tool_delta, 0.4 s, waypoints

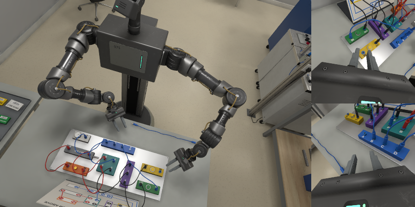R -43 1084 504, 47 59 -65, -82 3 -57, 39. L 242 1023 258, -63 72 -29, -46 -4 89, 22. Base. Camera 1986, 13 83 54, 99 -16 0

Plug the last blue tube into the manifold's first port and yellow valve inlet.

R435448429526510479500 L505568396478453512500 B500500500
